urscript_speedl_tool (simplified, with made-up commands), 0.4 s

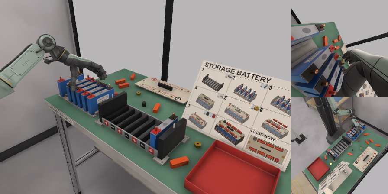R -279 441 898, 38 87 -32, 64 0 76, 115, tips 22 -29 139, 28 144 136, 5 141 140, -16 142 135. Base. Camera 1414, 1 49 87, 100 -2 0

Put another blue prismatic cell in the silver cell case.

speedl(in_tool([0.012, -0.001, 0.023, 0.00, -0.01, 0.02]), a=5)
rq_move(0)
set_thumb([-0.008, -0.004, -0.005])
set_index([0.000, -0.004, 0.004])
set_middle([0.000, 0.004, -0.003])
set_ring([0.000, 0.003, -0.002])
set_base([0.000, 0.000, 0.000])
